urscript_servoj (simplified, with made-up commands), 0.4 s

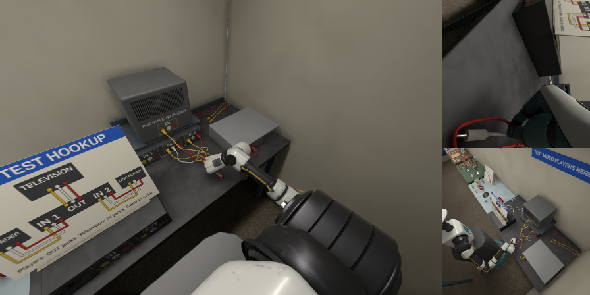R joints -4 36 114 61 -62 -79, 444 -292 37, 52 -10 -85, 19 98 0, 0, tips 15 43 125, 17 52 126, 7 45 63, -10 41 57, -22 41 52. Torso joints 366. Base. Head -38 45. Camera 66 -55 668, 53 -43 -73, -62 -79 1
servoj([-0.0755, 0.6330, 1.9893, 1.0686, -1.0877, -1.3837])
rq_move(255)
set_thumb([0.015, 0.043, 0.125])
set_index([0.017, 0.052, 0.126])
set_middle([0.007, 0.045, 0.063])
set_ring([-0.010, 0.041, 0.057])
set_little([-0.022, 0.041, 0.052])
set_torso([0.366])
set_base([0.000, 0.000, 0.0000])
set_head([-0.6668, 0.7897])

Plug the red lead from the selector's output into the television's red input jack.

servoj([-0.0885, 0.6636, 2.0277, 1.0760, -1.0831, -1.3453])
set_thumb([0.017, 0.063, 0.118])
set_index([0.020, 0.031, 0.117])
set_ring([-0.011, 0.044, 0.055])
set_little([-0.021, 0.041, 0.052])
set_base([0.000, 0.000, 0.0001])
